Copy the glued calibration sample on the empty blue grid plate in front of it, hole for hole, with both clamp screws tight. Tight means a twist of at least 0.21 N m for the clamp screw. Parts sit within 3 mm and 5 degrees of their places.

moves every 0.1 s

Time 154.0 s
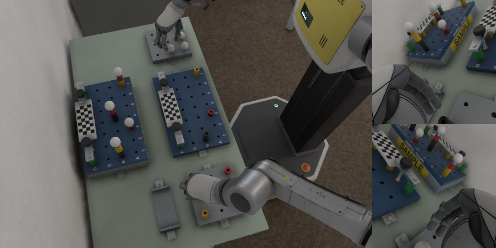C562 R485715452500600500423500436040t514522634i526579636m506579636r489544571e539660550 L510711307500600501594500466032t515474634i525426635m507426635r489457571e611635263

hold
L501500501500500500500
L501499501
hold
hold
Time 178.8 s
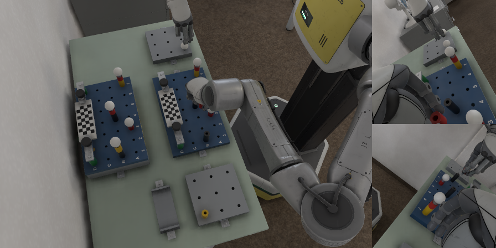C562 R498708455500600500527500404040t514522635i525579636m506579636r490543571e530632551 L511702378501600500551499414012t516465634i526436636m507437636r489455564e568642278

R499522505 L487508539
R501516501 L490511531
R501507500 L495514517
R502501499 L499514506
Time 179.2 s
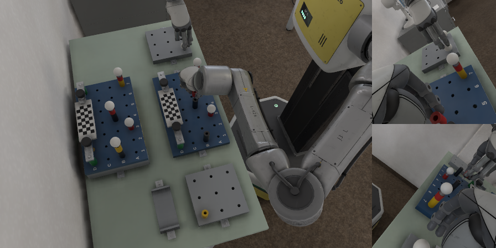C562 R498715456500600500527500404040t514522635i525579636m506579636r490543571e531636550 L507707390501600500551499414012t516465634i526436636m507437636r489455564e557650288

L502509500
L502503499
hold
hold
hold
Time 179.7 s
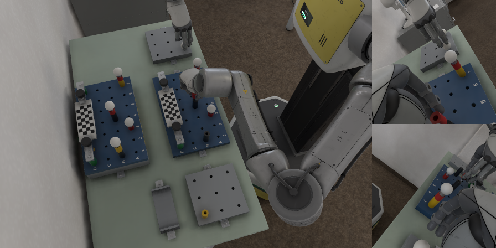C562 R498715456500600500527500404040t514522635i525579636m506579636r490543571e531636550 L507709390500600500551500414012t516465634i526436636m507437636r489455564e557652288

hold
L501499498
R502499498
L502499498
L502499499
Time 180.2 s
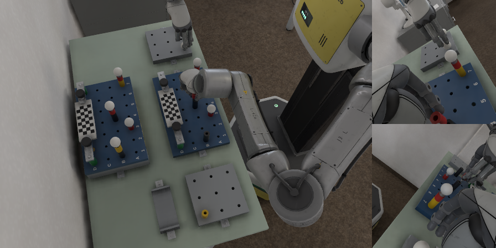C562 R498715456500600500527500404040t514522635i525579636m506579636r490543571e530636550 L507709389500600500551500414012t516465634i526436636m507437636r489455564e557652288

hold
hold
R501502499500501500500 L502501501
R501507499t501504500i500498500m500497500 L503502502
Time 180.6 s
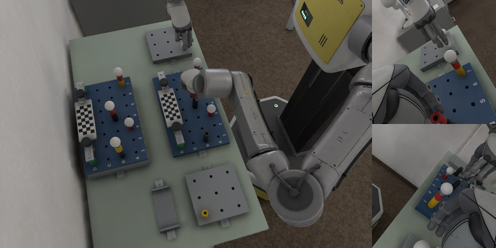C562 R498715455500600500526500403040t514522635i525579636m506579636r490543571e530636550 L507709389500600500551500414012t516465634i526436636m507437636r489455564e557652288

R501513500t501507500i500494500m500494500e497507497 L503502501
R501515500t501507500m500494500e497508497 L502503500
R501513499t501506500i500494500m500494500e497508497 L501504499
R501509499t501505500i500494500m500494500 L501504499
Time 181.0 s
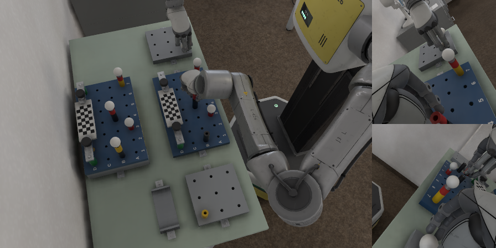C562 R498721456500600500526500403026t515530635i525573636m506572636r490543571e530639549 L508711390500600500551500414012t516465634i526436636m507437636r489455564e558654288

Rt500500499i500494500m500494500 L501502500
Rt500503499i500499499m500498499
Rt501509498i500498499m500498498r500500499 L501500499
Rt501510498r500500497
